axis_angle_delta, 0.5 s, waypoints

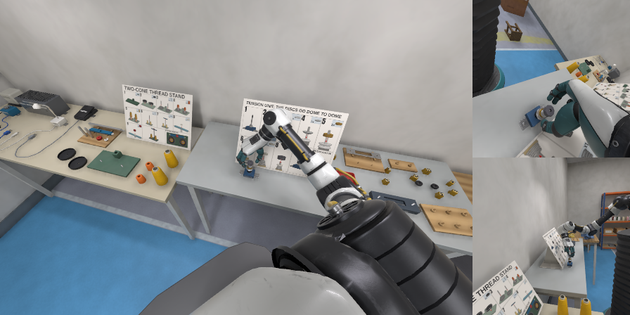R 422 -346 93, 0 0 -100, 28 96 0, 42, tips 15 18 124, 23 75 125, 6 75 125, -10 40 66, -21 39 60. Base. Head -32 50. Camera 56 -46 688, 54 -34 -77, -53 -85 0

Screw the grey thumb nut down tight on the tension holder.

position: 0.0 0.0 0.0; rotation: -0.23 0.56 -0.80 0.1; gripper: 2.5; thumb: 0.0 0.9 0.1; index: 0.0 -1.0 0.1; middle: 0.0 -0.9 0.0; little: 0.0 0.0 0.0
base: 0.0 0.0 0.0
